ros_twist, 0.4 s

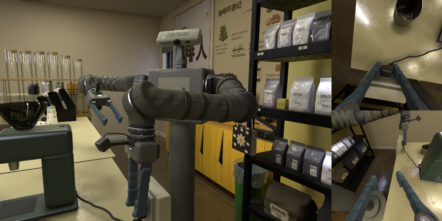R 389 -152 225, 21 80 -57, 97 -26 0, 60. L 688 206 92, 9 -4 -100, -55 -84 -1, 35. Camera 1076 511 386, -86 -49 -13, -50 87 0

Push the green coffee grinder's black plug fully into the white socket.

right_twist: {linear: {x: 0.000, y: 0.001, z: 0.000}, angular: {x: 0.00, y: 0.00, z: 0.00}}
right_gripper: {position: 0.060}
left_twist: {linear: {x: 0.022, y: -0.013, z: 0.000}, angular: {x: 0.00, y: 0.00, z: 0.00}}
left_gripper: {position: 0.000}
